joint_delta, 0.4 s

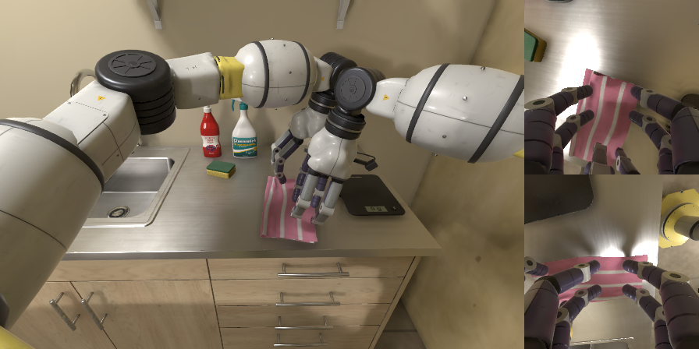R joints 102 8 -90 77 -71 83 57, 702 115 960, -6 24 -97, -98 -21 1, 45, tips 29 -35 235, 29 35 234, -29 35 234, -29 -35 234. L joints 109 11 -107 59 -76 99 -14, 851 185 965, -3 24 -97, 51 -83 -22, 76, tips 30 51 234, 29 -51 234, -29 -51 235, -29 51 234. Torso joints 522. Camera 154 33 1409, 78 31 -54, 37 -93 0

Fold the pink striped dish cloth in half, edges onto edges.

R497500499501498497500501t500500500i500500500m500500500r500500500 L504502488506508488500501t500500500i500500500m500500500r500500500 T499
